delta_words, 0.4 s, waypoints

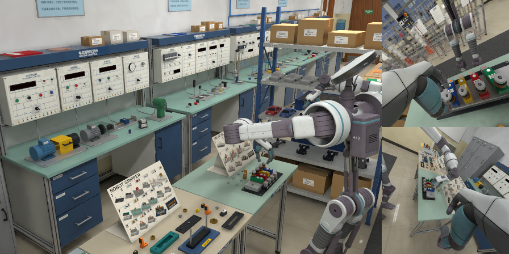R 881 785 2517, -1 100 0, -93 0 -36, 22, tips 24 29 133, 25 88 135, 9 54 92. L 500 1046 2239, -1 100 -1, -92 0 39, 39, tips 21 -28 153, 34 -88 154, 9 -87 154. Base. Camera 1169, 0 34 94, 100 0 0

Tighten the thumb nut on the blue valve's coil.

R right 0 open 1t500500500i500500500m500499500 L left 2 ccw 17 open 1t500500500i500500500m501500500 B500500500
